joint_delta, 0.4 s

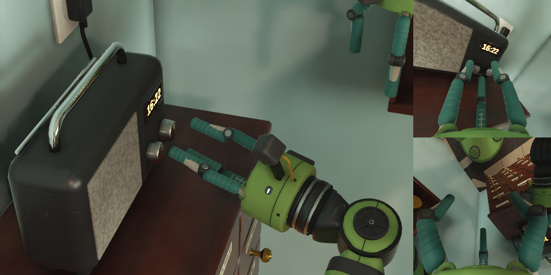R joints 102 38 -48 134 -45 115 -70, 246 -146 1265, 0 0 -100, 0 100 0, 102. L joints 41 22 -77 135 -44 -81 -62, 462 -25 1193, 95 -27 12, -26 -57 78, 39. Torso joints 826. Camera 259 592 1696, 23 -76 -60, -96 -28 0

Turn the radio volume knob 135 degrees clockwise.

R500499499499499500500500 L412334589455492363613500
